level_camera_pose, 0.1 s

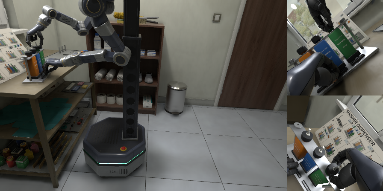R -692 261 1180, 0 100 0, -85 0 -53, 27, tips 15 27 124, 24 70 125, 5 68 124, -10 40 59, -21 39 54. L -612 409 1108, -58 81 0, 81 58 0, 0, tips 14 -48 122, 21 -55 126, 3 -51 126, -13 -47 122, -28 -49 109. Base. Camera 1199, 2 45 89, 100 -5 0
R327565545500600500415500447027t500500500i500500500m500500500r500500500l500500500 L347602527442581500581558500000t500500500i500500500m500500500r500500500l500500500 B500500500

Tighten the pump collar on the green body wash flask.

R327566545500600500401500487012t503521493i498488497m501492497r500501498l500501498 L346604526442582500582558500000t501499500i499505498m500503499
